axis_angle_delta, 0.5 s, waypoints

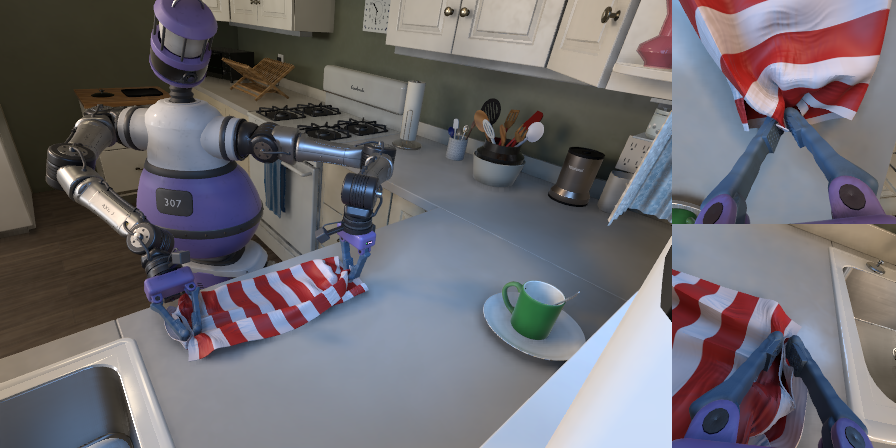R 623 279 933, 59 64 -49, 74 -68 0, 5. L 384 561 946, 0 0 -100, -71 -71 0, 2. Camera 1100 587 1471, -87 -9 -49, -14 99 7

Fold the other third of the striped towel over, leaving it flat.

right position: -0.1 0.1 -0.5; rotation: -0.68 0.73 0.10 0.4; gripper: 0.6
left position: 0.8 0.9 0.6; rotation: -0.84 0.53 0.08 0.3; gripper: 4.0
